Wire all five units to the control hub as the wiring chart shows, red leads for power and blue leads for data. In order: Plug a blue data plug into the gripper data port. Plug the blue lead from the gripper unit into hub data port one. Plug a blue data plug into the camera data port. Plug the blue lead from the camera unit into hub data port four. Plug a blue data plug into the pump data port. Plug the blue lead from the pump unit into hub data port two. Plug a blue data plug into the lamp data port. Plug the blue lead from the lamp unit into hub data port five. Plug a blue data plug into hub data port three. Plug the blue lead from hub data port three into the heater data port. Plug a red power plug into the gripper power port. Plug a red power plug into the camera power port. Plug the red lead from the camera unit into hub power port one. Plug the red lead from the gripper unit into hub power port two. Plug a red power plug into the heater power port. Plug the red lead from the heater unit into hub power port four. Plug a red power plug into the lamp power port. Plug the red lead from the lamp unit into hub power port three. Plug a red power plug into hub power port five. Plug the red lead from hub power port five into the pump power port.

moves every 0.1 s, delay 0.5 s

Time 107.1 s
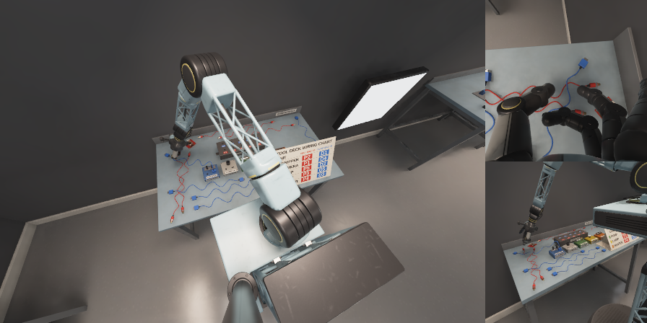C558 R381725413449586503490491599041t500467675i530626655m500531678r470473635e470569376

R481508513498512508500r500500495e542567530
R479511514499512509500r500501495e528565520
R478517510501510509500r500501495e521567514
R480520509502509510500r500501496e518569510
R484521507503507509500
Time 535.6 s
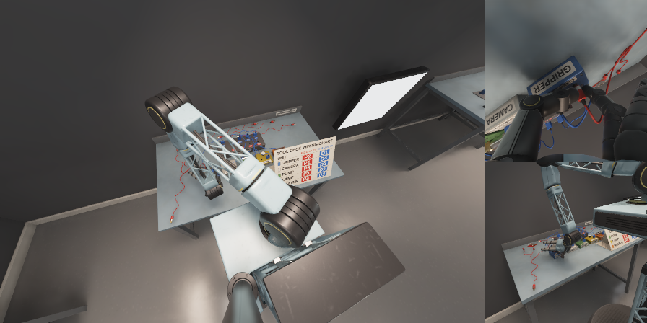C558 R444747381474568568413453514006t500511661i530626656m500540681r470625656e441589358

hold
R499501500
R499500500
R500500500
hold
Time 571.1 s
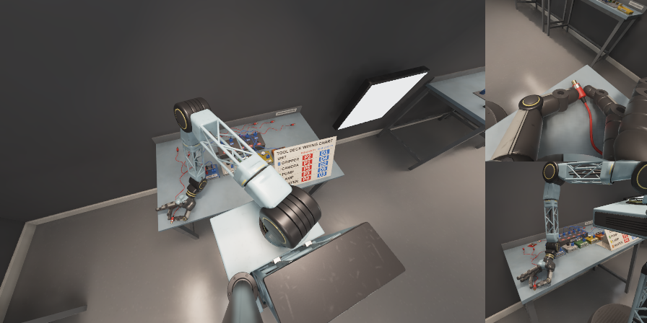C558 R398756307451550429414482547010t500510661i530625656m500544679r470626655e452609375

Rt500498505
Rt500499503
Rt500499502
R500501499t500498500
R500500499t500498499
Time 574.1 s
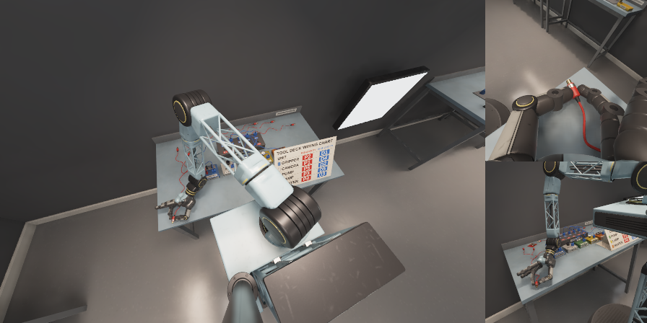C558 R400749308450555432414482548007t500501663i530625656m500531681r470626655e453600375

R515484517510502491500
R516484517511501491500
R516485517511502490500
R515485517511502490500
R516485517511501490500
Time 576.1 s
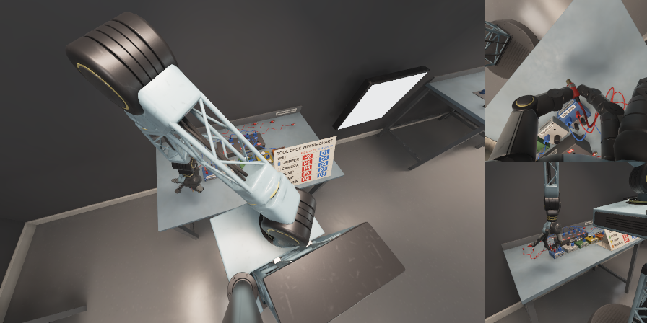C558 R431716342491600496415495552007t500501663i530626656m500531681r470626655e453535320

R519508520510501500500
R519507520510502501500
R519508520509502502500
R520508520509501502500
R520508521509501501500
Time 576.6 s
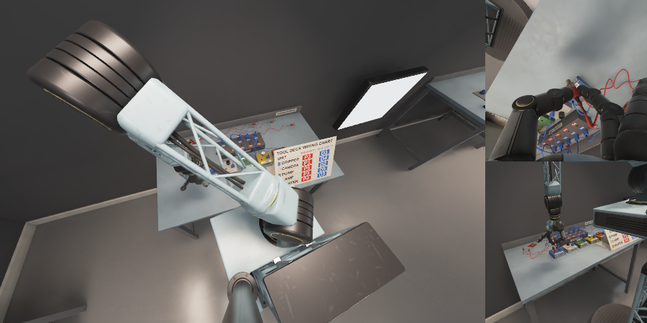C558 R441713353501599515417492555007t500501663i530626656m500531681r470626655e450534308

R519508520509501501500e507512532
R518508519509502502500
R519507521510502502500
R520508520510501501500
R519508519509501501500
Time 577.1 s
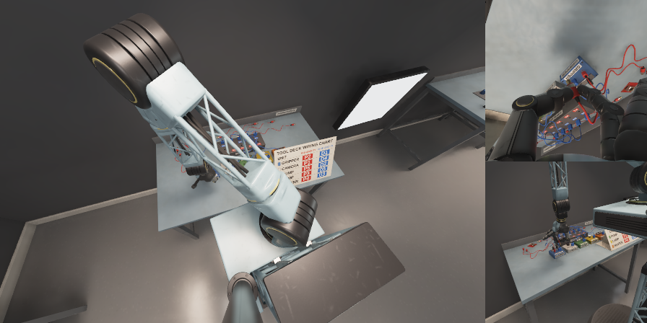C558 R451718364500595532418481555007t500501663i530626656m500531681r470626655e455537326

R519508520509502502500
R520509521509502502500
R518511518509501501500
R515514515508501500500
R513519513507502499500
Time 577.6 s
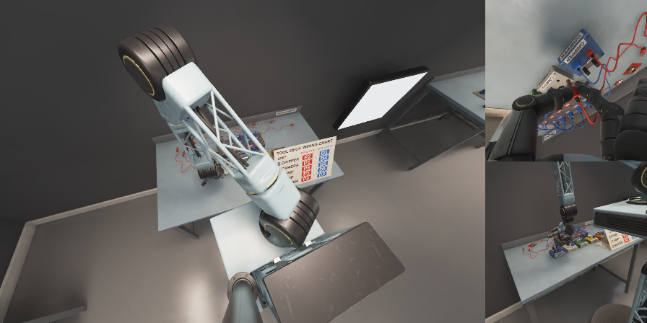C558 R461722375499588547420471553007t500501663i530626656m500531681r470626655e457544341

R511523510506501499500
R507524507505501499500
R505522505504501499500
R504518503503501498500
R503512502503501499500
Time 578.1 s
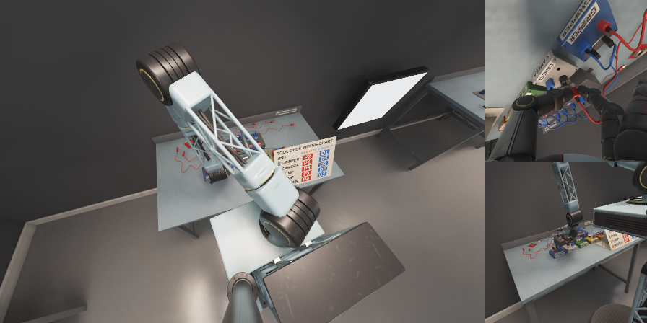C558 R470728385499580560423461550007t500501663i530626656m500531681r470626655e455556352

hold
R501501500
hold
hold
hold
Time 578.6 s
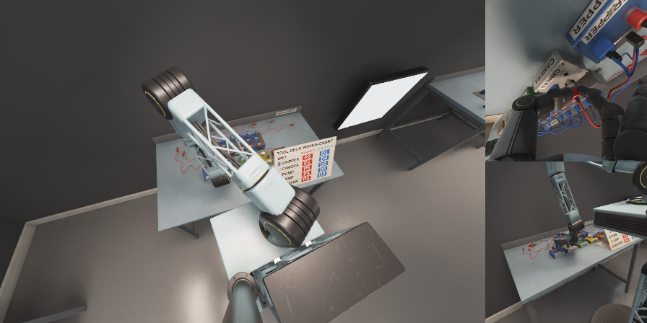C558 R473739389502575566423460549007t500501663i530626656m500531681r470626655e447573357

hold
R500500500
R499502500501500500500
R498504501502500500500
R497504501503500500500
R498504501503500500500
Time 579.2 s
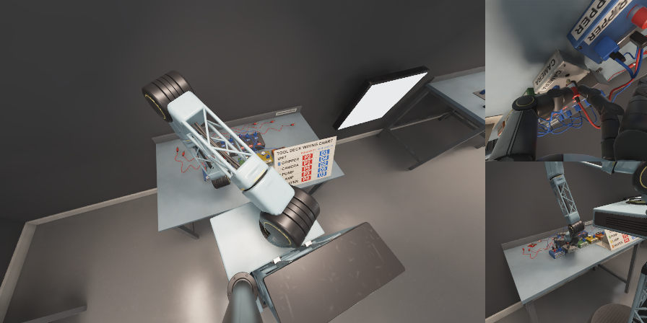C558 R474739389502575566423459549007t500501663i530626656m500531681r470626655e446576357

R500504500
R500504500
hold
R500502500
hold
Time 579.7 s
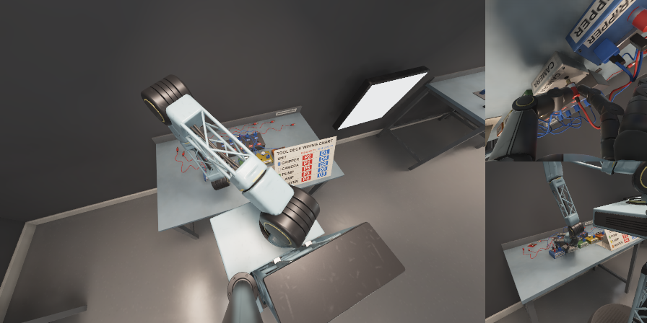C558 R473741389502573569423458547007t500501663i530626656m500531681r470626655e444579357

R501501500
R501501500
R501502500
hold
R500501500
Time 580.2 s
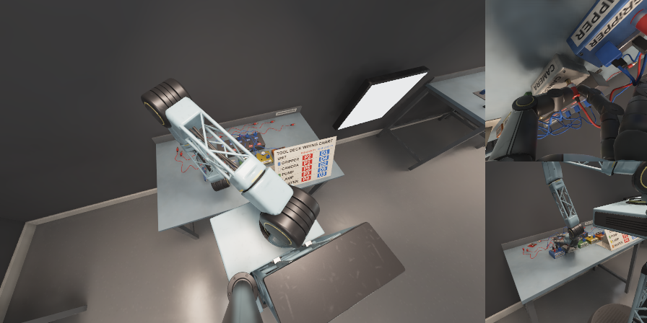C558 R472742389502572569423457547007t500501663i530626656m500531681r470626655e443581357

R500501500
R500502500
R500502500
R500500500
hold
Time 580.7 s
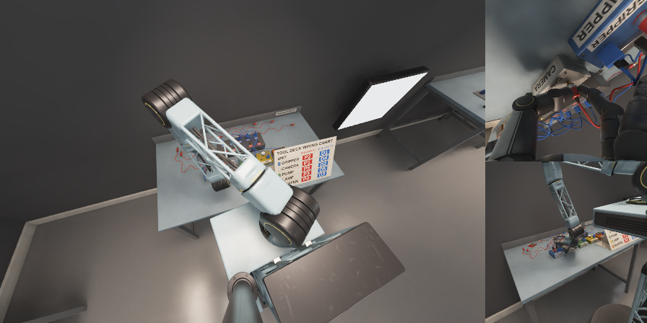C558 R473743389502572569423457547007t500501663i530626656m500531680r470626655e443582357

hold
hold
hold
hold
hold
hold
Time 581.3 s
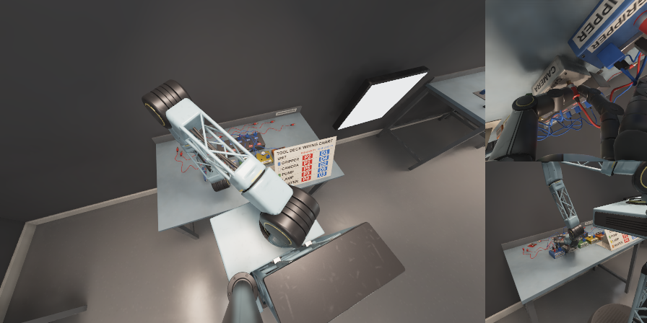C558 R473743389502572569423457547007t500501663i530626656m500531680r470626655e442583357

hold
R501501500
hold
R500502500
hold
R500502499
hold
R500502500
hold
R501502500
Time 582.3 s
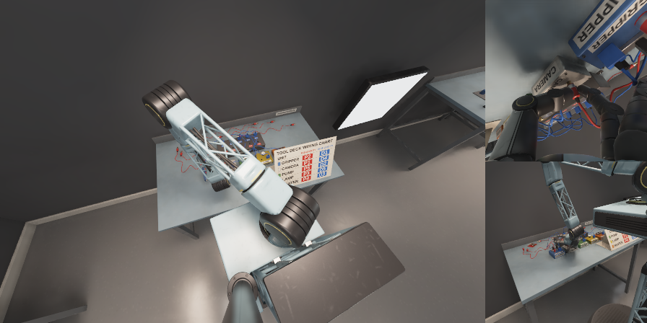C558 R473744389502572569423457547007t500501663i530626656m500531680r470626655e442583357

hold
hold
hold
R500502500
hold
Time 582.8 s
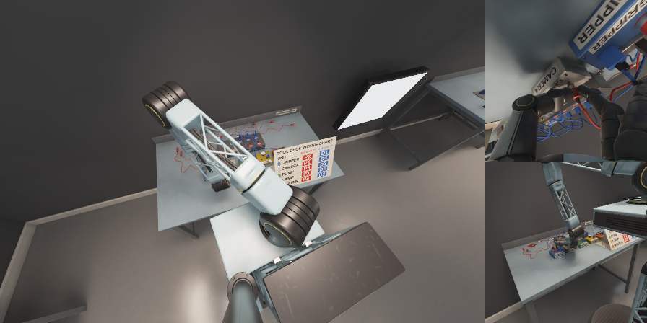C558 R473744389502572569423457547006t500501663i530626656m500531680r470626655e442583357

R500502500
hold
hold
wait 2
R501501500
R501500500
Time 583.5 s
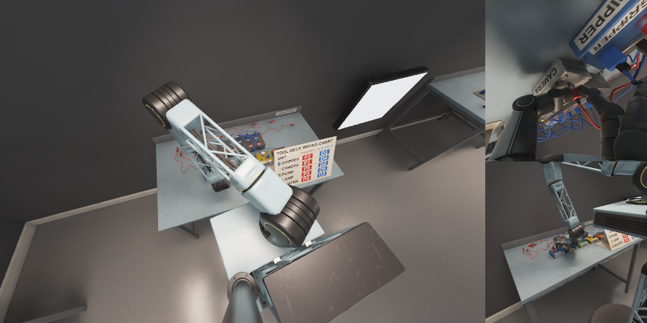C558 R473744389502572570423457547006t500502662i530626656m500531680r470626655e442584357

hold
R501500500
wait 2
Rt500500499
Rt500499500m500513500
Rt500501500
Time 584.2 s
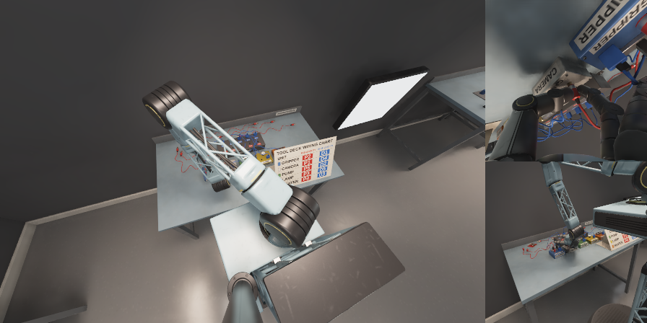C558 R473744389502572569423457547006t500501663i530626656m500531680r470626655e442584357

Rt500501500m500514501
Rm500512499
Rm500505499
Rm500501498
hold
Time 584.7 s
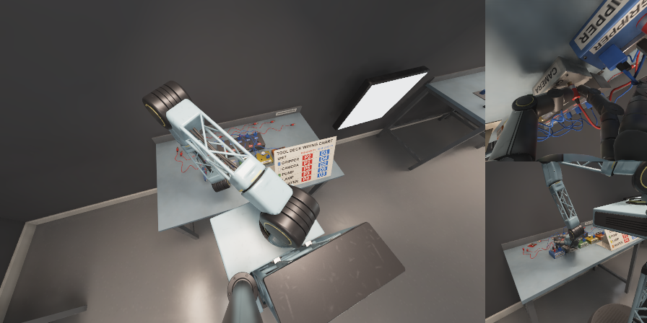C558 R473744389502572569423457547008t500501662i530626656m500532680r470626655e442584357

Rm500499499
Rm500500499
hold
hold
R501499498
R502498497
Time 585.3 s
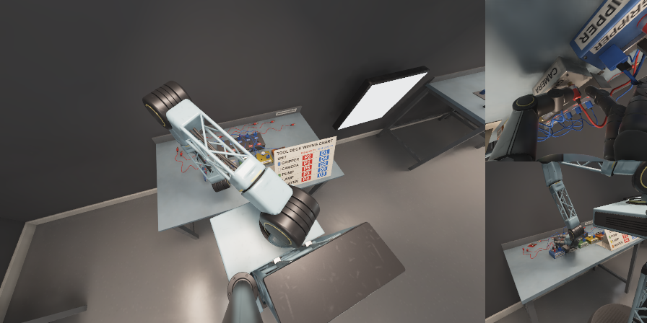C558 R473744389502572569423457547021t500502662i530626656m500546679r470626655e442584357

R502496498
R501494499
R501490499
R500488499
R500487501
R499488502
R499492501
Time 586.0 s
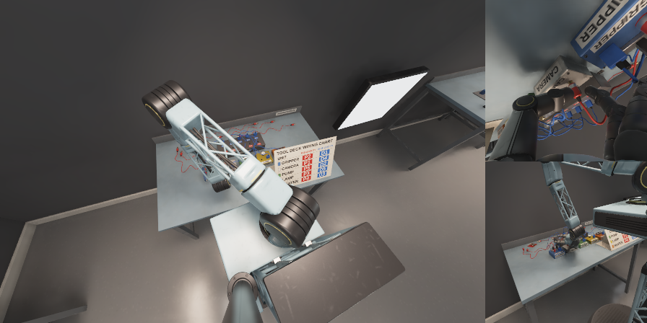C558 R473743388502572569423457547021t500502662i530626656m500546678r470626655e442583357

R500497500
hold
hold
R499498502497502498500t500474514i500499501m500496500r500498502
R497496503493505495500m500493500
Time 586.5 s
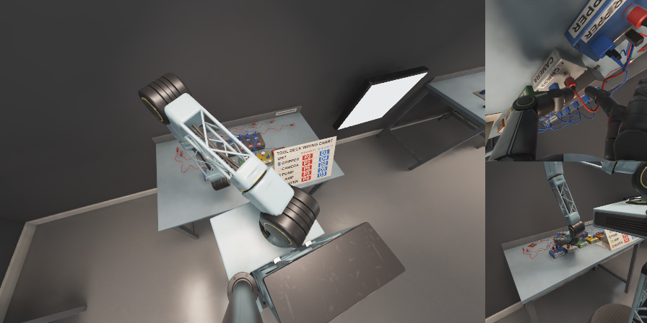C558 R473737389502572569423457547021t500502662i530626656m500546678r470626655e444576355

R496494504491506494500t500477511m500490500
R496494504491506494500m500489500
R497495505491505494500m500488500
R496496505491505493500m500488500
R496496505491506493500m500488500
R496496505491506494500t500506498i500499501m500491497r500498502
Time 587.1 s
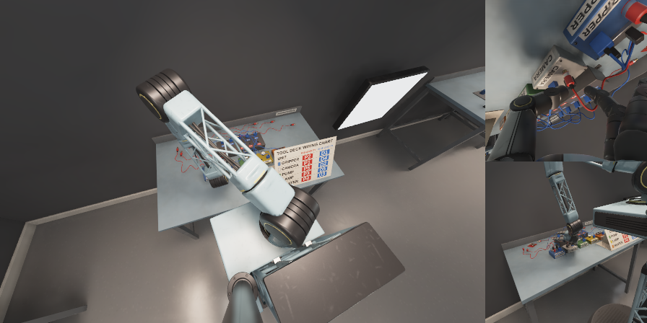C558 R473736389505574567423460550029t500493669i530625657m500545678r470626656e445571353

R497497505493505495500t500499500i500499500m500499500r500501500
R496498504495504496500t500499500m500499500e484503476
R497498502496503497500i500501499
R497499502496502497500i500505496e495501492
R498500502495503496500i500505496m500499500
